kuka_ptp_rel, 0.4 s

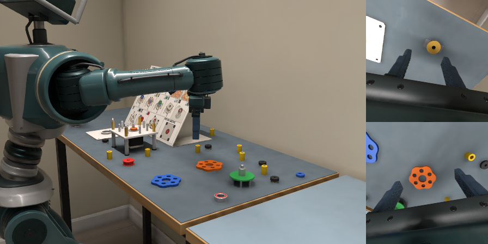R joints 98 38 -97 100 -83 87 -82, 464 -148 114, 0 1 -100, 60 80 0, 104. L joints 87 105 -84 106 92 -92 12, 291 544 110, 0 0 -100, -17 99 0, 60. Torso joints 385. Base. Camera -260 -1168 455, 53 81 -24, 83 -55 0

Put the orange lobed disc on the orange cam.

R: PTP_REL {A1 -5.96, A2 3.73, A3 -2.81, A4 -4.42, A5 -5.32, A6 -5.42, A7 -0.59}
